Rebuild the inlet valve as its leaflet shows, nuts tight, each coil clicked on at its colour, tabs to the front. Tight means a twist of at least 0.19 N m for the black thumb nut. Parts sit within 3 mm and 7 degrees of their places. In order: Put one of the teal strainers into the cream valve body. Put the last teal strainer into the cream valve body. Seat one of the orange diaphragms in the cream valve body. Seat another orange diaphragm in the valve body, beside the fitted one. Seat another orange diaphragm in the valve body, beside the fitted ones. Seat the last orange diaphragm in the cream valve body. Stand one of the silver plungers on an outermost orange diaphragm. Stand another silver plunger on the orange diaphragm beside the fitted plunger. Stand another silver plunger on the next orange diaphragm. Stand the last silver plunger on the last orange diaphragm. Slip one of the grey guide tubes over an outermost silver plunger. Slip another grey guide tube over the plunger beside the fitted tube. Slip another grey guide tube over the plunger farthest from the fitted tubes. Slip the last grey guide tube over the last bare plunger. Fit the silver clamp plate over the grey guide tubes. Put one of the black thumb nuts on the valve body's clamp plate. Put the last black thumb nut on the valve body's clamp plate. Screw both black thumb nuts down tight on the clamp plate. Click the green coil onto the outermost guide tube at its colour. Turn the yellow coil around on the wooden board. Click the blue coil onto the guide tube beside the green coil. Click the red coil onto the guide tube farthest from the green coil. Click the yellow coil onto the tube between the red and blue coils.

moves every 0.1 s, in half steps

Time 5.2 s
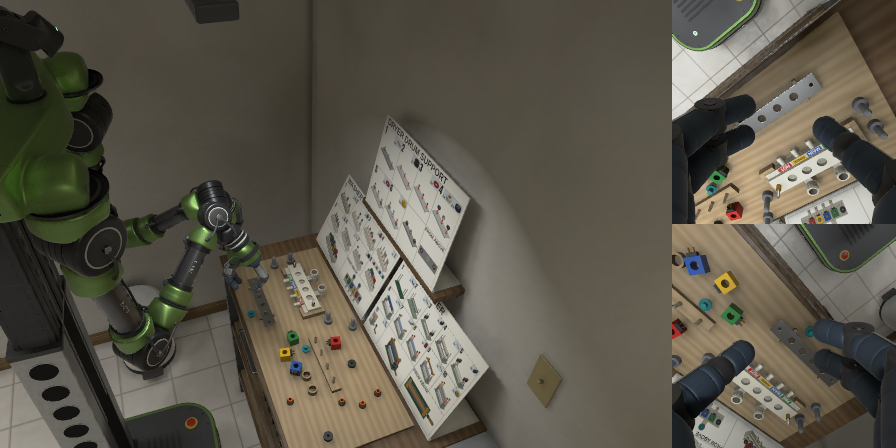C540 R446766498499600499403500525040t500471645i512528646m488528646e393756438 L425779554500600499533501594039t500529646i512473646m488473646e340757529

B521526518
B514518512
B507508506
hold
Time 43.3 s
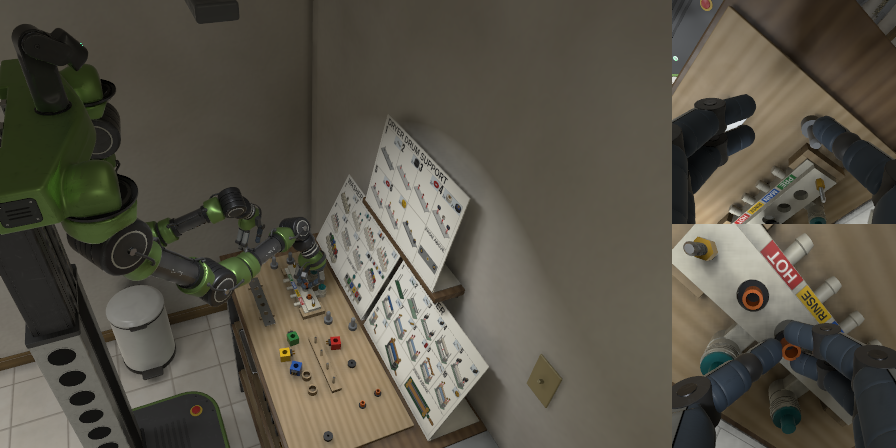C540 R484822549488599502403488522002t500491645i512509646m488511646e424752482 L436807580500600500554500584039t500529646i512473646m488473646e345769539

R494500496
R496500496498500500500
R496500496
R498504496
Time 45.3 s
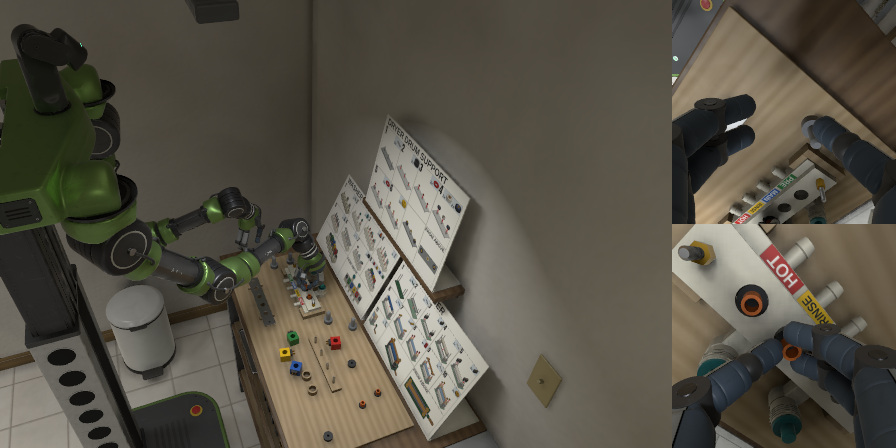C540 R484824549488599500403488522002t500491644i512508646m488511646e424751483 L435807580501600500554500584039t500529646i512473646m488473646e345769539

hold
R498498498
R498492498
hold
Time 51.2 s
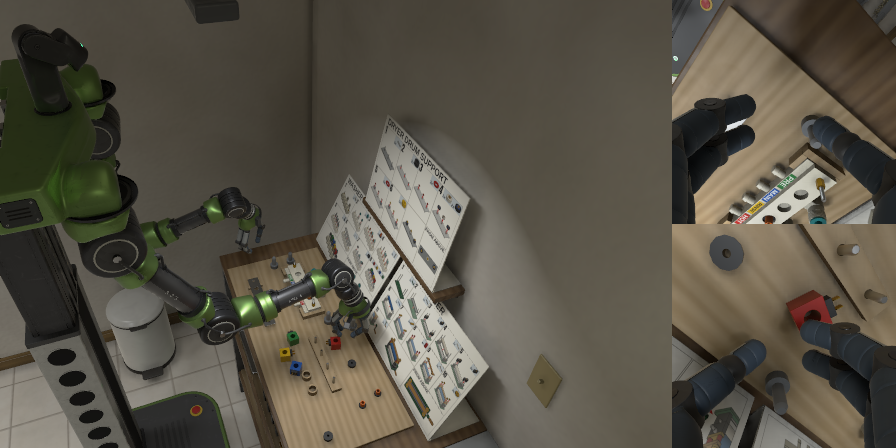C540 R518817493486599502403486522023t500479645i512519646m488520646e430759458 L436807580500600500554500584039t500529646i512473646m488473646e345769539

R561510385
R561510385500500498500
R563510385
R565508387502500496500
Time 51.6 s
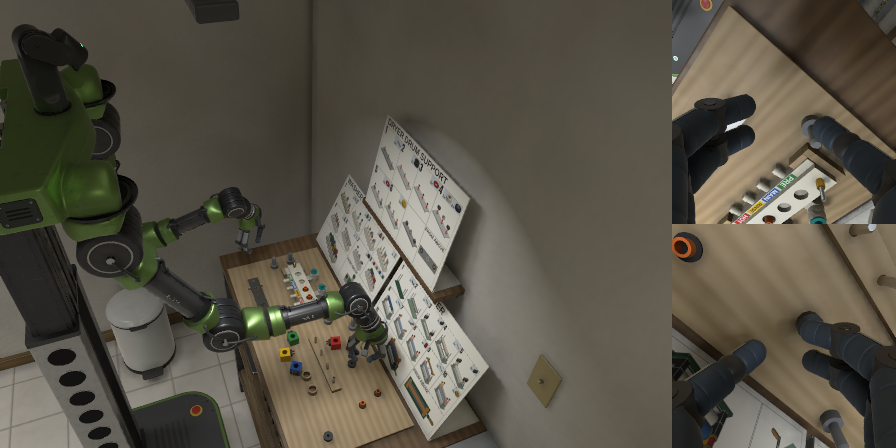C540 R529819473487599502403487522023t500479645i512519646m488520646e436757452 L436807580501600500554500584039t500529646i512473646m488473646e345769539

R563508391
R557512401
R549518419
R531522446
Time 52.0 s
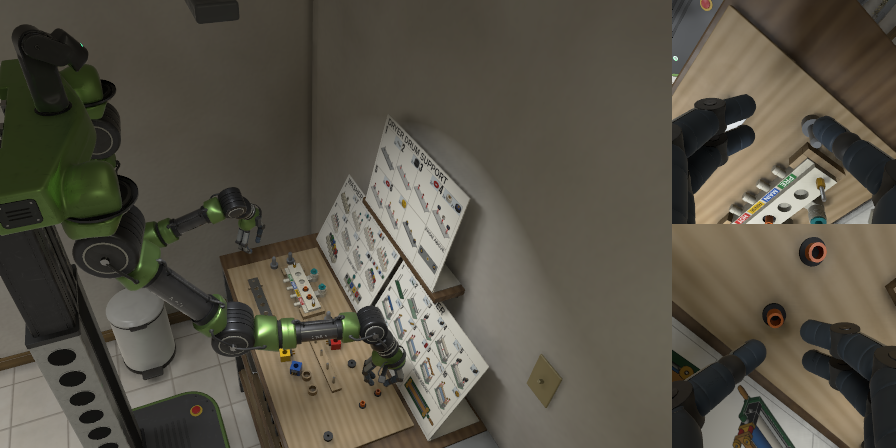C540 R539822456487599503403487522023t500479645i512519646m488519646e444754446 L436807580500600500554500584039t500529646i512473646m488473646e345769539

R514524472
hold
hold
hold
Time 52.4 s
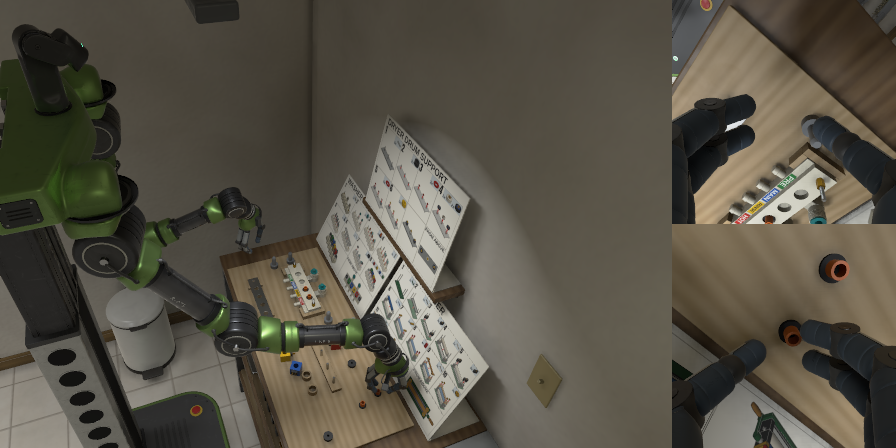C540 R541824454488599503403488522023t500479645i512519646m488519646e446752445 L436807580500600500554500584039t500529646i512473646m488473646e345769539

hold
R498500500
hold
R496504502
R496508504t500503500i500497500m500496500
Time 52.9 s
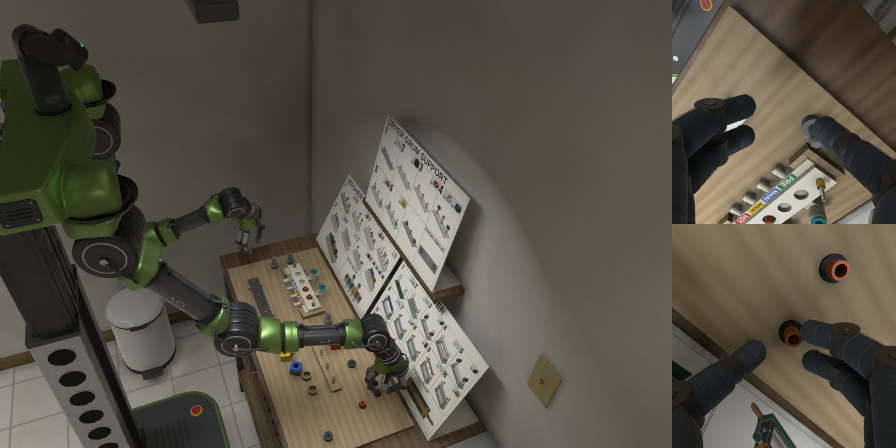C540 R541825454488599503403488522023t500479645i512519646m488519646e446752445 L436807580500600500554500584039t500529646i512473646m488473646e345769539

R494518506t500504500i500496500m500495500
R494524506t500504500m500495500
R496524504t500504500i500496500m500495500
R498518502t500504500i500496500m500495500
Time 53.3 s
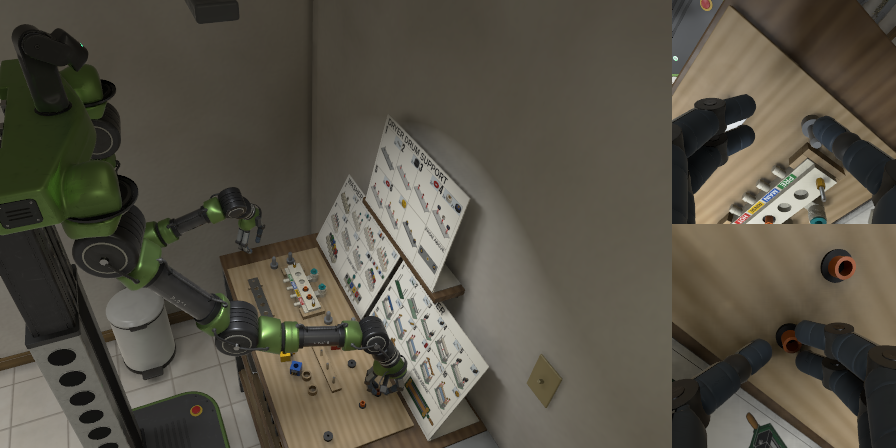C540 R540829455488599503403488522014t500484645i512515646m488514647e446752446 L436807580500600500554500584039t500529646i512473646m488473646e345769539

Rt500504500i500496500m500495500
R498504500t500504500i500496500m500495500
Rt500504500i500496500m500495500
Rt500502500i500499500m500498500
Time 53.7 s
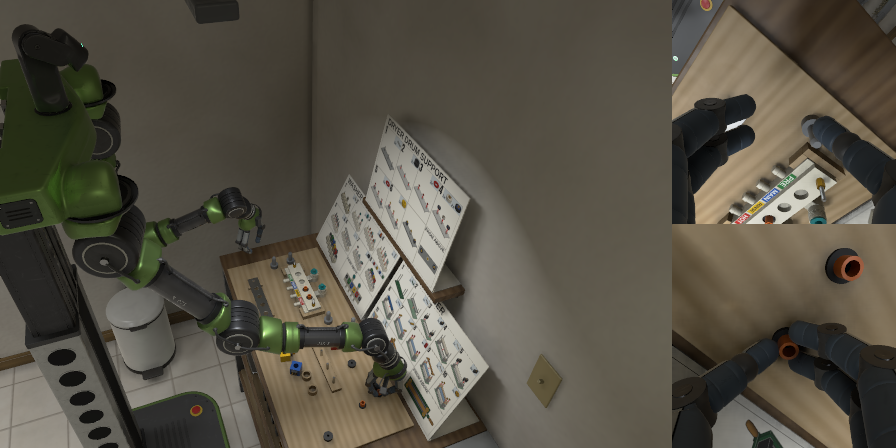C540 R540830455488599503403488522006t500488645i512512647m488510647e447751446 L436807580500600500554500584039t500529646i512473646m488473646e345769539

Rt500502499i500498499m500498499
R498496500m500497498
R496486502
R494472506t500502499
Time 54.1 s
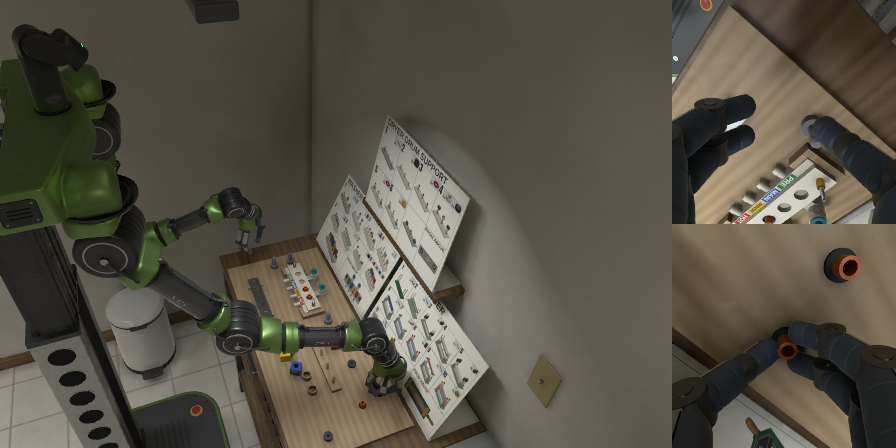C540 R540829455488599503403488522005t500488645i512512646m488509647e446752446 L436807580500600500554500584039t500529646i512473646m488473646e345769539

R484454524
R471442546
R455444573
R445452595i500498500
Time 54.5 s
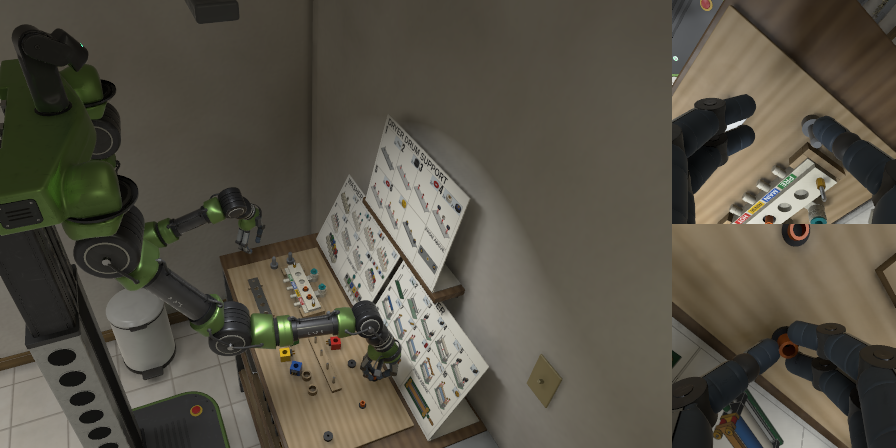C540 R535820464488599503403488522004t500489645i512511646m488508646e441755448 L436807580500600500554500584039t500529646i512473646m488473646e345769539

R437466607i500498499m500499500
R433474609
R433480609t500502499
R431484609
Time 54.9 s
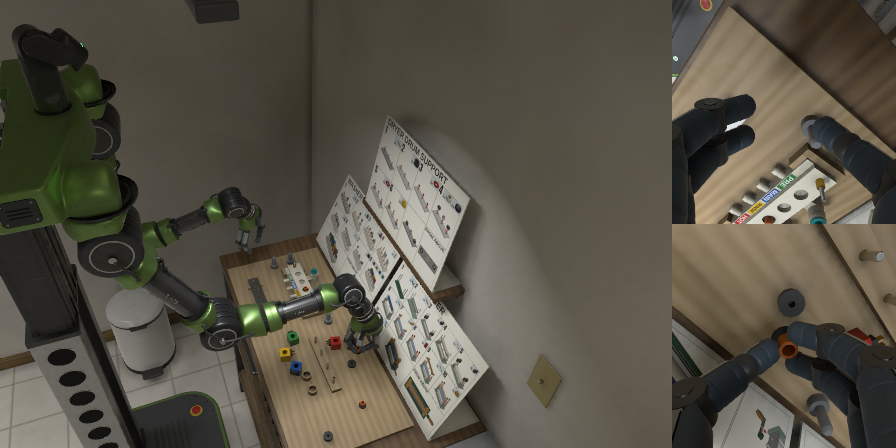C540 R524815484489599502403488522003t500489644i512511646m488507646e433758453 L436807580500600500554500584039t500529646i512473646m488473646e345769539

R435486609i500499500
R435490611t500501500
R437492611
R435494613
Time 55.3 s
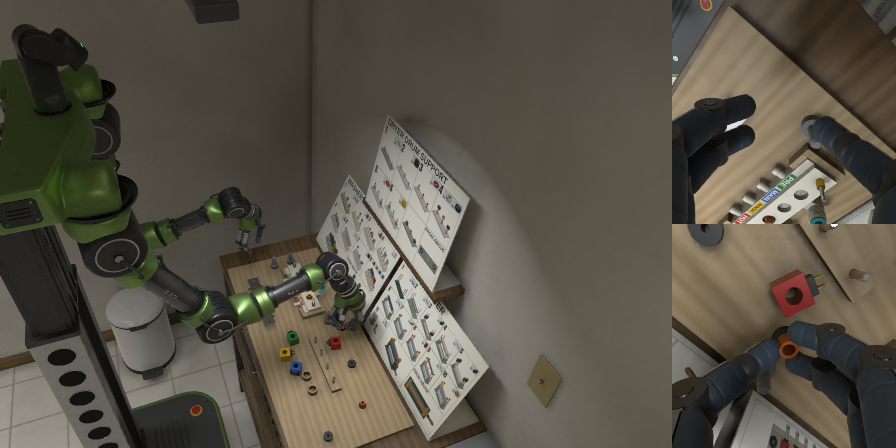C540 R512814504488599502403488522003t500489645i512511646m488507646e428759460 L436807580500600500554500584039t500529646i512473646m488473646e345769539

R435494613
R435494613
R433492613
R433490613
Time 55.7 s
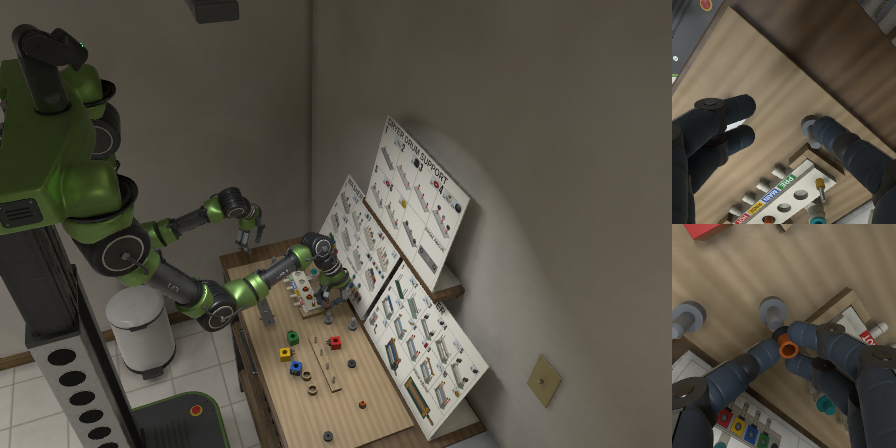C540 R501813524488599502403488522003t500489645i512511646m488507646e426758467 L436807580500600500554500584039t500529646i512473646m488473646e345769539

R433488613
R433488611i500498499
R433488613
R435492611
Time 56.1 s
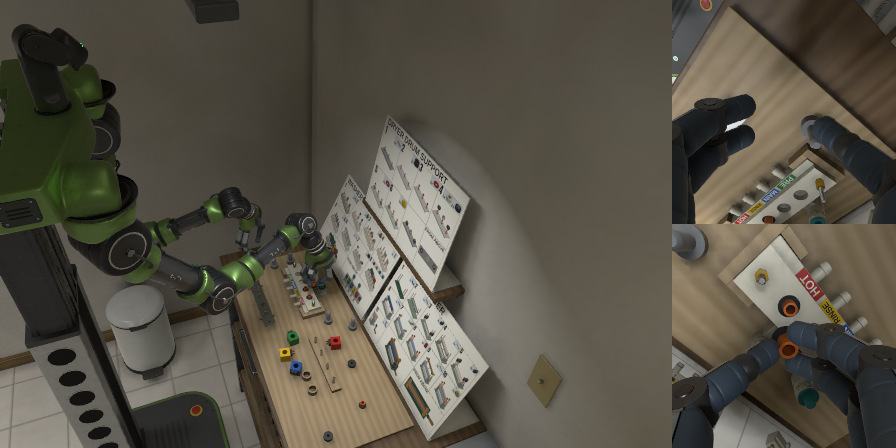C540 R490812542488599502403488522003t500489645i512511646m488507646e425754478 L436807580500600500554500584039t500529646i512473646m488473646e345769539

R443502599
R453516579
R467536550i500499500
R482550522t500502499
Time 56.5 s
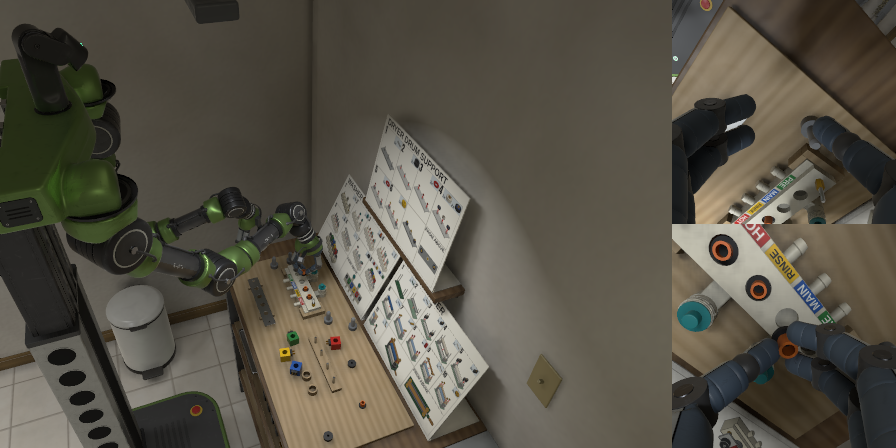C540 R482814557488599502403488522003t500489645i512511646m488507646e424749487 L436807580500600500554500584039t500529646i512473646m488473646e345769539

R492550502
R500540496
R500522496i500498499
Rt500501500
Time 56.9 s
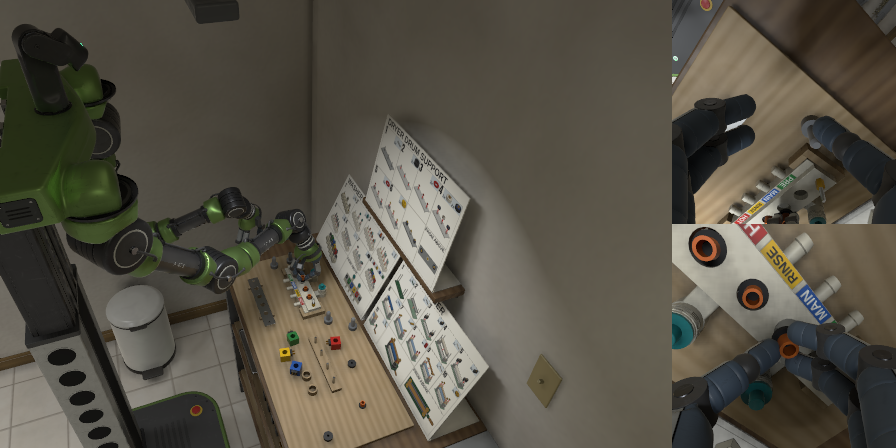C540 R481822558488599502403488522003t500489644i512511646m488507646e425747489 L436807580500600500554500584039t500529646i512473646m488473646e345769539

hold
hold
R498500496
R496500496502500500500
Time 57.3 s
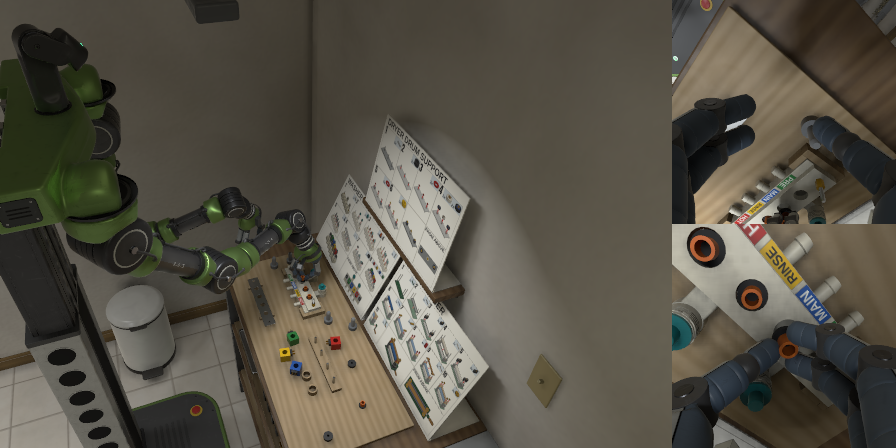C540 R481822558488599503403488522003t500489645i512511646m488507646e424747489 L436807580501600500554500584039t500529646i512473646m488473646e345769539

R496500496
R496500496502500502500t500502499
R496500496
R498502496
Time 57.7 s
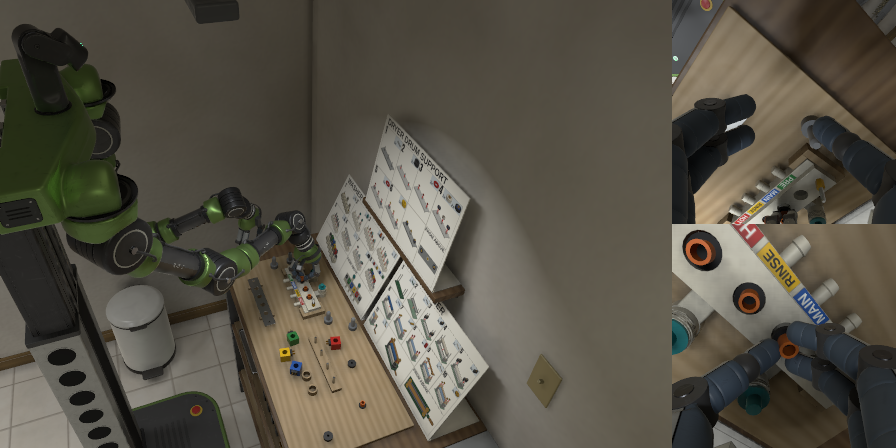C540 R480823558487599503403487521003t500489644i512511646m488507646e424748488 L436807580500600500554500584039t500529646i512473646m488473646e345769539

R500504498
R500506498
R500506498
R498506496
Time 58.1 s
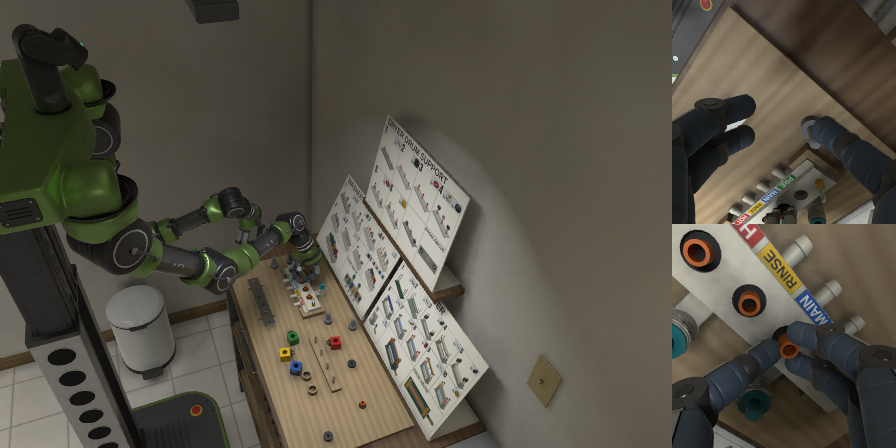C540 R480824558487599503403487522003t500490644i512511646m488507646e424748488 L436807580500600500554500584039t500529646i512473646m488473646e345769539

R498504498
hold
hold
hold
R498504498502500500500
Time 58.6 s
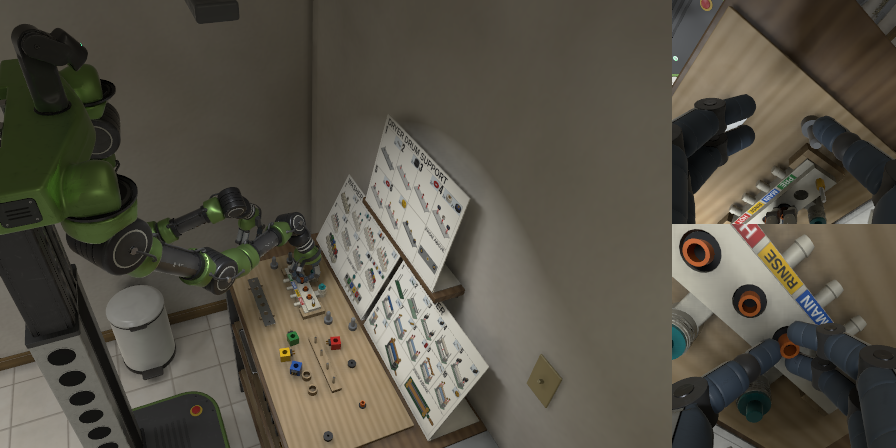C540 R480824558487599503403487522002t500490644i512511646m488507646e425748488 L436807580501600500554500584039t500529646i512473646m488473646e345769539

R498506498504500502500i500497499
hold
Ri500498500
Ri500499500
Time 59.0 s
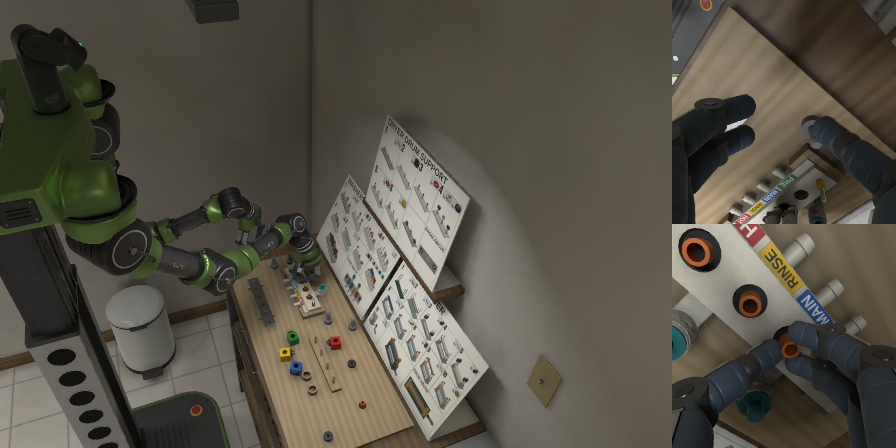C540 R480824558487599505403486521002t500491644i512511646m488507646e425748488 L435807580501600500554500584039t500529646i512473646m488473646e345769539

Rt500499500i500501500m500501500
Rt500497500i500502499m500503500
Rt500495501i500503500m500504500
Rt500494501i500504500m500505500
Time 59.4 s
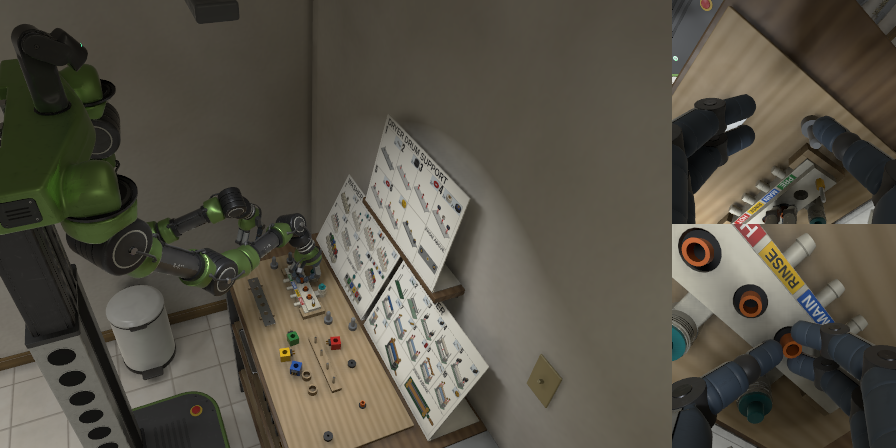C540 R480825558487599505403486521004t500491642i512514646m488509646e425748488 L436807580500600500554500584039t500529646i512473646m488473646e345769539

Rt500488502i500507500m500511500
Rt500486503i500505500m500509500
Rt500485504i500502500
Rt500485504
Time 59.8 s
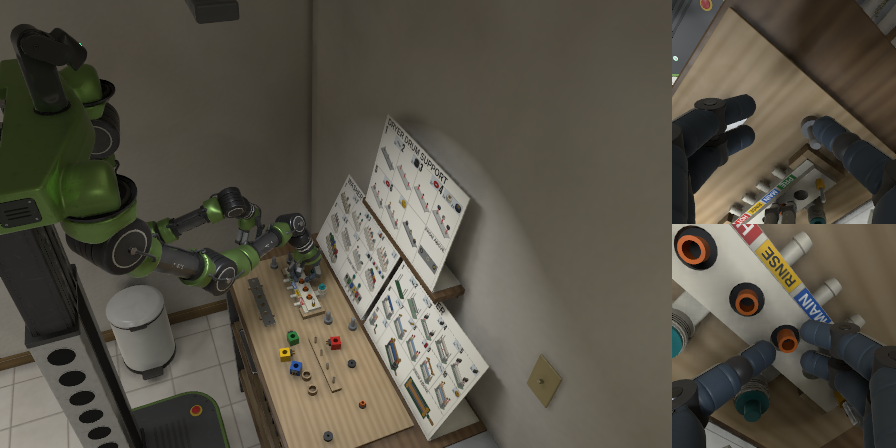C540 R480824558487599505403486521017t500485643i512519646m488519646e425748488 L435807580501600500554500584039t500529646i512473646m488473646e345769539

R500504496t500484504
R500494494t500484504
R500482494t500485504
R500460492
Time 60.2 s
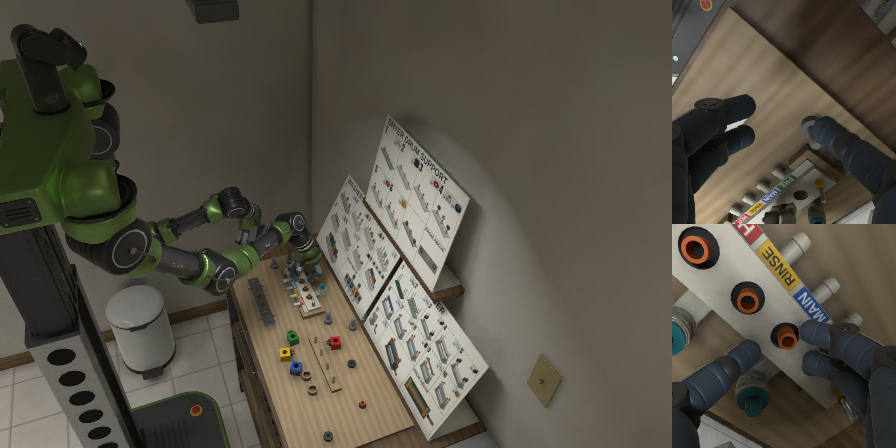C540 R480823558487599505403486521030t500472646i512519646m488520646e424748488 L435807580500600500554500584039t500529646i512473646m488473646e346769539

R502440488t500502501m500499501
R512438462500502500500t500509499
R523450430t500510498
R539468402498502500500
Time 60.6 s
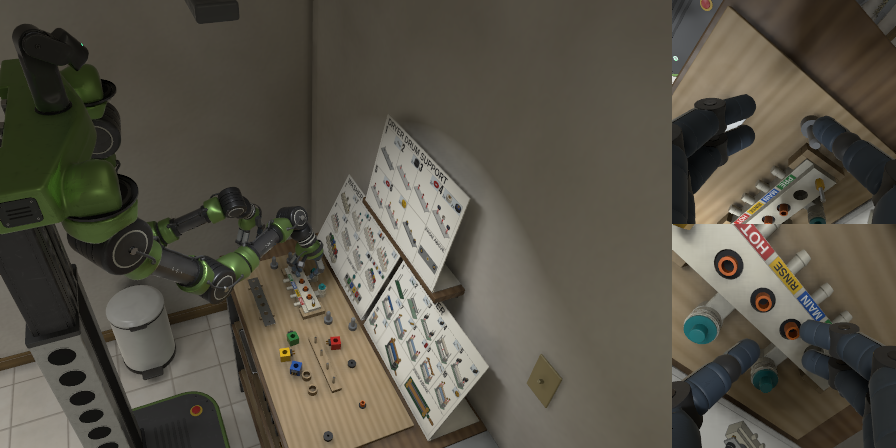C540 R482813552487599505403486522026t500476646i512519646m488519647e423752482 L436807580501600499554500584039t500529646i512473646m488473646e345769539

R547486385498502500500t500503499
R551500377498504500500t500502500
R549508375
R547510375
